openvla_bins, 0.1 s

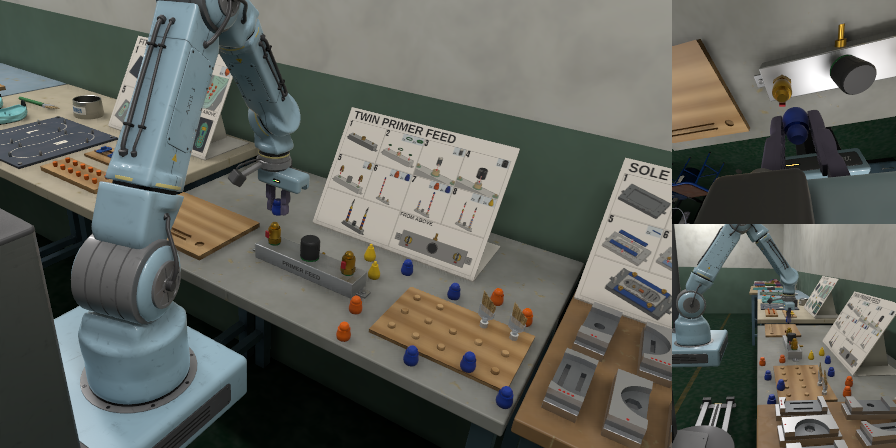R -132 -41 1179, -6 88 47, 84 31 -46, 24. Base. Camera 662, 7 -88 -47

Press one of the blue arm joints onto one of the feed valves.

127 130 131 128 128 128 51 128 128 128
